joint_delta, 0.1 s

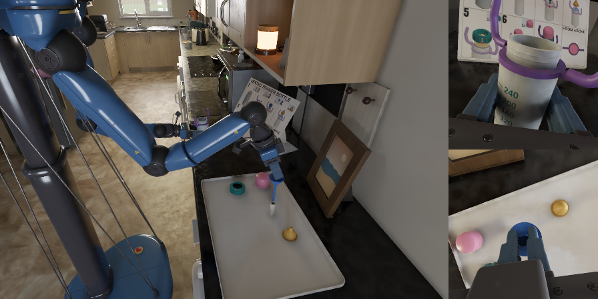R joints 18 25 99 0 -100 0, 616 -388 189, 39 -13 -91, -31 -95 0, 15. L joints 6 -16 92 122 -16 56, 535 208 62, 99 -14 -9, -14 -99 0, 60. Torso joints 806. Base. Camera 231 -937 682, 29 80 -53, 94 -34 1

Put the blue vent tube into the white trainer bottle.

R493497507498496504493 L500500500501499499491 B500500500
